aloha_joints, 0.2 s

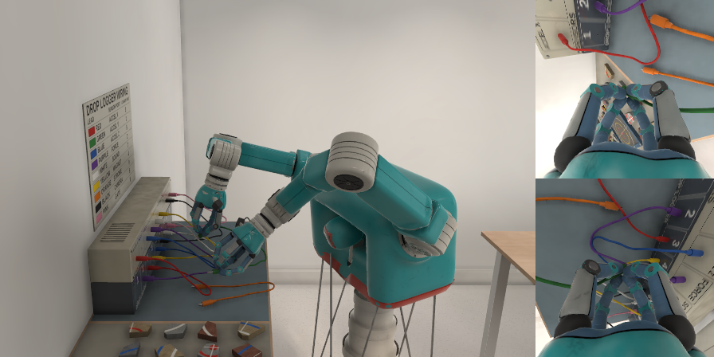R joints 104 41 -66 95 -94 98 -51, 512 -83 127, 31 -4 -95, 56 -80 22, 4, tips 0 -13 120, 6 0 118, 0 5 117, -13 0 122. L joints 134 41 -112 122 -119 65 -16, 509 77 98, 77 0 -64, -45 -70 -55, 4, tips 0 13 120, 7 0 117, 0 -5 117, -13 0 121. Torso joints 281. Base. Camera 809 1115 650, -36 -89 -29, -93 37 2
[2.337, 0.718, -1.959, 2.123, -2.078, 1.140, -0.278, 0.03, 0.000, 0.013, 0.120, 0.007, 0.000, 0.117, 0.000, -0.005, 0.117, -0.013, 0.000, 0.121, 1.821, 0.713, -1.152, 1.661, -1.638, 1.705, -0.888, 0.03, 0.000, -0.013, 0.120, 0.006, 0.000, 0.118, 0.000, 0.005, 0.117, -0.013, 0.000, 0.122, 0.281, 0.000, 0.000, 0.000]

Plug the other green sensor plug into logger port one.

[2.332, 0.841, -1.948, 2.138, -2.085, 1.045, -0.345, 0.00, 0.000, 0.003, 0.114, -0.002, 0.000, 0.111, 0.000, 0.002, 0.112, 0.005, 0.000, 0.109, 1.834, 0.717, -1.170, 1.687, -1.685, 1.707, -0.845, 0.00, 0.000, -0.001, 0.114, -0.005, 0.000, 0.111, 0.000, -0.005, 0.110, 0.006, -0.001, 0.109, 0.281, 0.000, 0.000, 0.000]
